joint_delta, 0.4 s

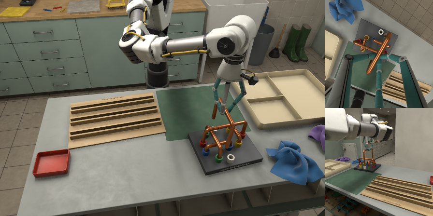R joints 73 65 -45 69 -111 110 -40, 558 -546 211, 5 -4 -100, -81 -59 -2, 6, tips 0 -17 200, 5 4 199, -4 4 200. Torso joints 375. Base. Camera 647 -1203 814, -33 65 -69, 89 46 1

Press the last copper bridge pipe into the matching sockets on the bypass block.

R467488487485492443454494t500508498i492494497m509494496 B500500500
